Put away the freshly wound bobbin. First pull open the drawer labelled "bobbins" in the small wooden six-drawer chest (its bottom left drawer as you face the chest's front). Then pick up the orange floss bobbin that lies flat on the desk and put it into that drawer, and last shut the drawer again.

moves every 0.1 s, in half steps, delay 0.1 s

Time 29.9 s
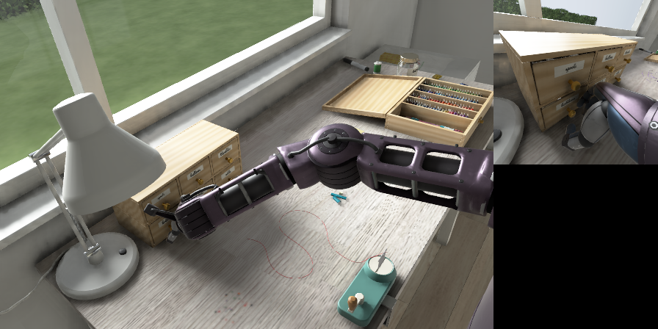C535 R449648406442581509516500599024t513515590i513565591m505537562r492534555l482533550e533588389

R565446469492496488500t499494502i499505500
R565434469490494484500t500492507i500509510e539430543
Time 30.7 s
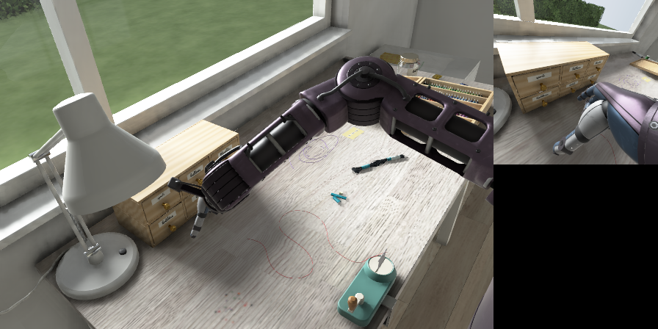C535 R466633399452588500513507599059t514491603i512588604m505537562r492534555l482533550e542566397

Rt499499500
hold
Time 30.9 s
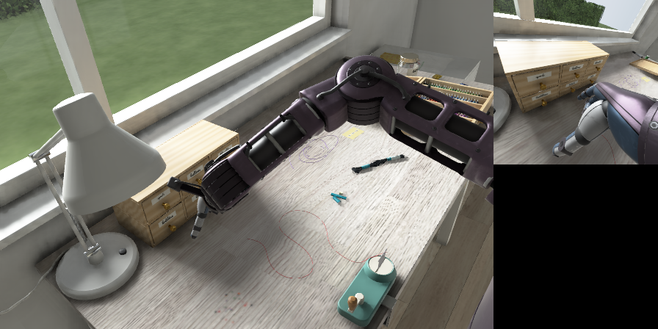C535 R466633399452588500513507599061t513490603i513589604m505537562r492534555l482533550e542566397

hold
hold
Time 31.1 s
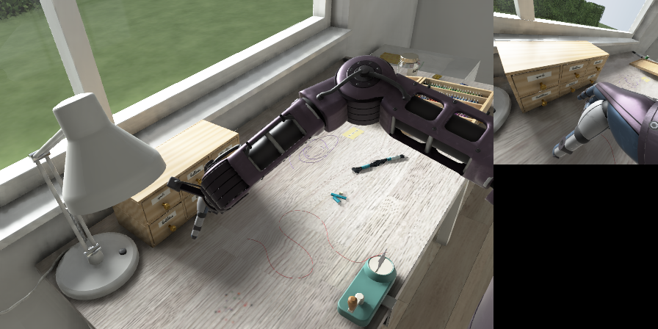C535 R466633399452588500513507599061t513489603i513589604m505537562r492534555l482533550e542566397

R500498496
hold
R500498496
hold
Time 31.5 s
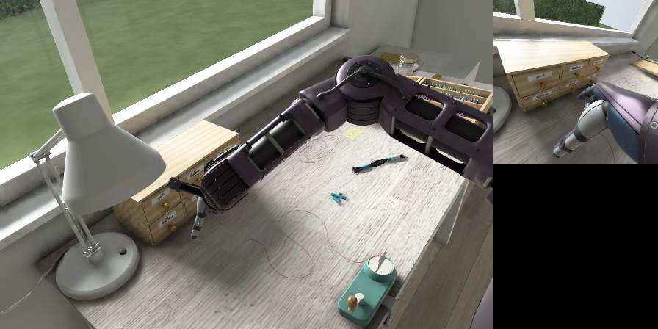C535 R466633398452588500513507599061t513490603i513589604m505537562r492534555l482533550e542566397

hold
hold
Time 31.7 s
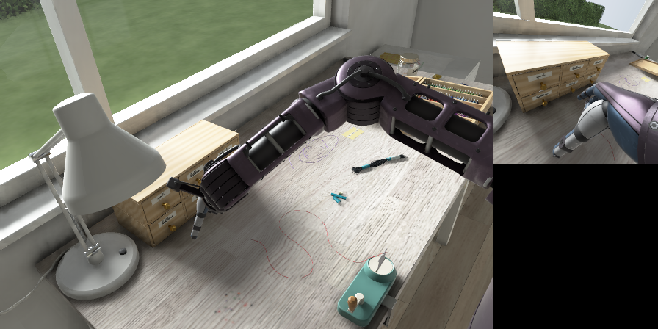C535 R466633398452588500513507599061t513490603i513589604m505537562r492534555l482533550e542566397

hold
hold
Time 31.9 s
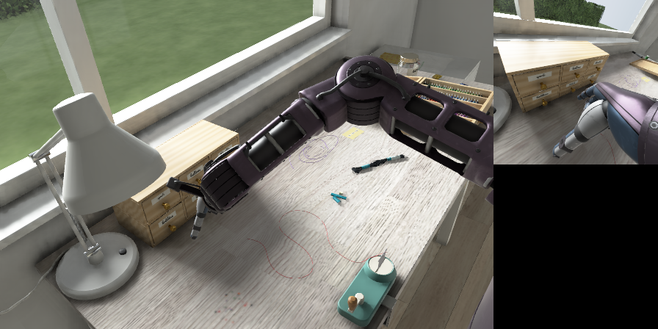C535 R466633398452588500513507599061t513490603i513589604m505537562r492534555l482533550e542566397

hold
hold
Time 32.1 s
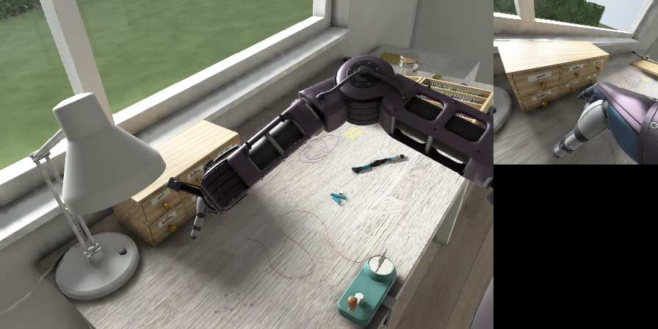C535 R466633398452588500513507599061t513490603i513589604m505537562r492534555l482533550e542566397

done
